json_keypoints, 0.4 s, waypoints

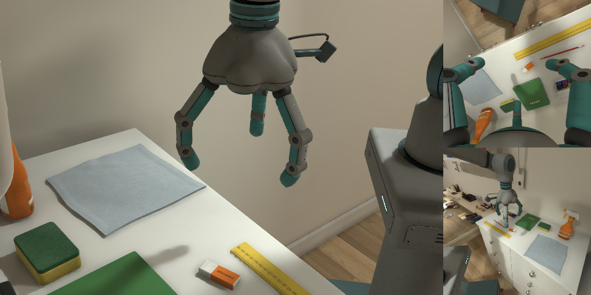R 408 298 184, 0 0 -100, 13 99 0, 136, tips 0 -83 179, 65 38 179, -65 38 179. Camera 382 849 508, 9 -86 -50, -99 -13 3
{"arm": {"points": [408.8, 297.2, 303.6, 398.0, 220.5, 183.2, 418.6, 375.1, 183.9], "thumb": [0.0, -83.0, 178.7], "index": [65.1, 37.7, 178.8], "middle": [-65.1, 37.7, 178.8]}}

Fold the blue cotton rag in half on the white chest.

{"arm": {"points": [450.9, 229.2, 265.0, 435.5, 168.6, 145.1, 467.2, 289.0, 144.9], "thumb": [0.0, -68.4, 178.8], "index": [49.2, 28.2, 178.8], "middle": [-49.3, 28.3, 178.8]}}
